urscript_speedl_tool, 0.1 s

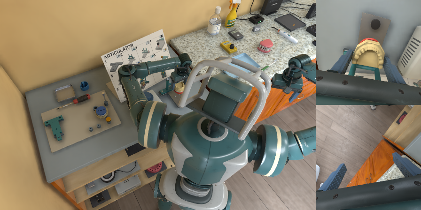R 555 831 673, 0 100 0, -97 0 25, 110. L 128 1014 904, -6 99 9, -88 -1 -47, 71. Base. Camera 1119, 0 80 60, 100 -1 0

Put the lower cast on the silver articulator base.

speedl(in_tool([0.000, 0.000, 0.000, 0.00, 0.00, 0.00]), a=5) # right
rq_move(0) # right
speedl(in_tool([0.016, -0.001, 0.104, 0.00, 0.00, 0.00]), a=5) # left
rq_move(113) # left
set_base([0.000, 0.000, 0.00])
